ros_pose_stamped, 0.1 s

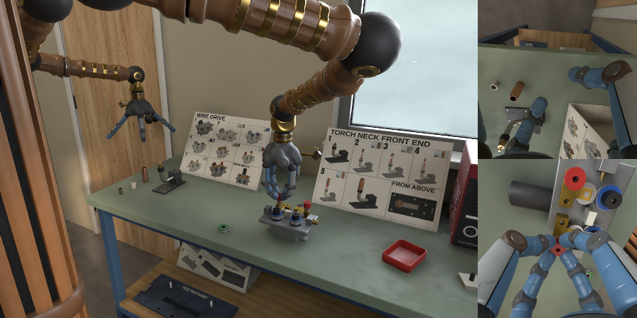R 605 -109 121, 0 0 -100, -98 20 0, 16, tips 0 -17 179, 18 -1 179, 0 19 179, -18 1 179. L 451 655 168, 0 0 -100, 32 95 0, 50, tips 0 35 179, 146 0 157, 0 -35 179, -146 0 158. Base. Camera -91 -793 606, 57 74 -35, 79 -61 -1
right_pose: {position: {x: 0.6047, y: -0.1094, z: 0.1208}, orientation: {x: 0.634, y: -0.773, z: -0.001, w: 0.002}}
right_gripper: {position: 0.0162}
right_thumb: {thumb_x: 0.0000, thumb_y: -0.0167, thumb_z: 0.1785}
right_index: {index_x: 0.0181, index_y: -0.0010, index_z: 0.1793}
right_middle: {middle_x: 0.0003, middle_y: 0.0191, middle_z: 0.1790}
right_ring: {ring_x: -0.0178, ring_y: 0.0007, ring_z: 0.1786}
left_pose: {position: {x: 0.4513, y: 0.6546, z: 0.1682}, orientation: {x: 0.160, y: 0.987, z: -0.002, w: 0.000}}
left_gripper: {position: 0.0504}
left_thumb: {thumb_x: 0.0000, thumb_y: 0.0349, thumb_z: 0.1792}
left_index: {index_x: 0.1462, index_y: 0.0000, index_z: 0.1575}
left_middle: {middle_x: 0.0000, middle_y: -0.0351, middle_z: 0.1786}
left_ring: {ring_x: -0.1456, ring_y: 0.0000, ring_z: 0.1577}
base: {forward: 0.0000, left: 0.0000, turn_left: 0.000}

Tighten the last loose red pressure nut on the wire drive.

right_pose: {position: {x: 0.6044, y: -0.1089, z: 0.1211}, orientation: {x: 0.460, y: -0.888, z: -0.003, w: -0.001}}
right_gripper: {position: 0.0016}
right_thumb: {thumb_x: 0.0000, thumb_y: 0.0003, thumb_z: 0.1685}
right_index: {index_x: -0.0089, index_y: 0.0010, index_z: 0.1623}
right_middle: {middle_x: -0.0007, middle_y: -0.0079, middle_z: 0.1630}
right_ring: {ring_x: 0.0072, ring_y: -0.0003, ring_z: 0.1626}
left_pose: {position: {x: 0.4511, y: 0.6548, z: 0.1680}, orientation: {x: 0.160, y: 0.987, z: -0.002, w: 0.000}}
left_gripper: {position: 0.0501}
left_thumb: {thumb_x: 0.0000, thumb_y: 0.0349, thumb_z: 0.1786}
left_index: {index_x: 0.1454, index_y: 0.0000, index_z: 0.1574}
left_middle: {middle_x: 0.0004, middle_y: -0.0356, middle_z: 0.1793}
left_ring: {ring_x: -0.1455, ring_y: 0.0000, ring_z: 0.1578}
base: {forward: 0.0001, left: -0.0001, turn_left: 0.000}
